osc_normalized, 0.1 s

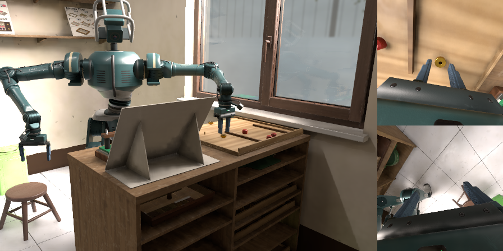R 281 -380 683, 0 0 -100, 0 -100 0, 110. L 356 553 827, 0 0 -100, 55 -84 0, 41. Base. Camera 1866 144 1244, -96 14 -25, 15 99 2

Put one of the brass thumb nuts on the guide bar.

[0.000, 0.000, 0.000, 0.000, 0.000, 0.000, -1.00, -0.002, 0.003, -0.036, -0.004, 0.005, -0.007, 0.31, 0.000, 0.000, 0.000]
